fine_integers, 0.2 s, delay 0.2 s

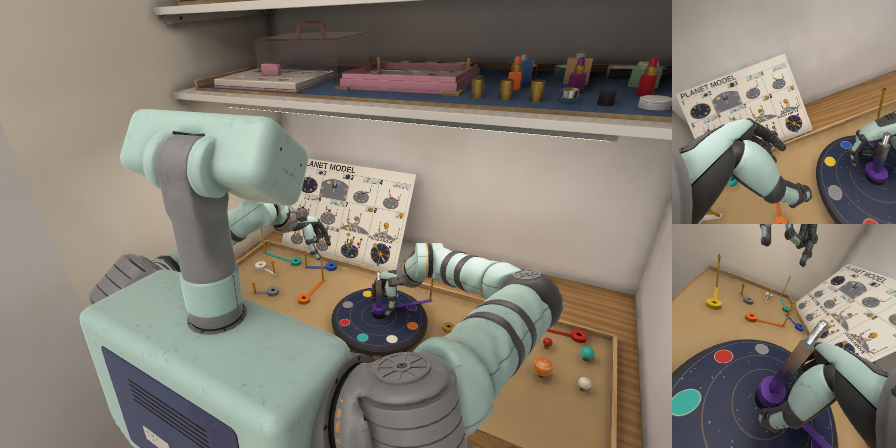R 509 38 62, -26 17 -95, 55 83 0, 35, tips 13 6 104, 13 71 105, 5 37 62. L 491 188 191, 8 -43 -90, -98 -20 0, 36, tips 13 -6 104, 12 -72 105, 5 -36 62. Base. Camera -220 -345 737, 72 50 -48, 54 -84 -6
50903,3842,6224,-8144,-27175,-1334,3483,1254,635,10398,1266,7095,10517,538,3662,6225,49061,18770,19145,21722,-17784,5029,3589,1287,-561,10442,1210,-7212,10517,512,-3608,6209,0,0,0

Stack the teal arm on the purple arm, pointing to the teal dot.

51532,3395,12194,-8060,-26887,-1469,3510,1271,578,10419,1271,7185,10515,539,3664,6188,49058,18772,19148,21725,-17787,5029,3579,1305,-558,10443,1212,-7227,10518,514,-3608,6219,7,23,0
